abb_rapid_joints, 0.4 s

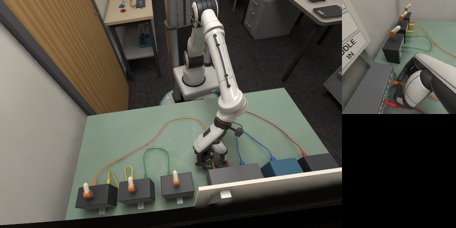R joints 6 16 98 -53 54 120, 724 -161 35, 58 10 -81, -20 -94 -26, 0, tips 22 52 154, 26 78 158, 10 64 90, -14 61 80, -31 59 73. Torso joints 287. Base. Camera 885 -325 748, -56 8 -82, 27 96 -9
MoveAbsJ [5.9,16.5,98.1,-52.8,54.0,119.7], vmax, fine, tool0;
g_MoveTo 0.0;
Set_thumb [22.1,51.6,154.5];
Set_index [25.9,77.8,157.7];
Set_middle [9.5,63.5,89.7];
Set_ring [-14.0,61.2,80.0];
Set_little [-31.2,59.0,72.5];
Set_torso [287.1];
Set_base [0.0,0.0,0.0];

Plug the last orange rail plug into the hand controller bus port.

MoveAbsJ [5.8,17.4,96.8,-52.7,54.1,119.3], vmax, fine, tool0;
Set_thumb [27.3,69.8,145.0];
Set_index [30.1,59.4,146.4];
Set_middle [9.5,63.6,90.0];
Set_ring [-14.4,60.8,80.1];
Set_little [-30.7,59.0,72.4];
Set_base [0.1,0.0,0.0];
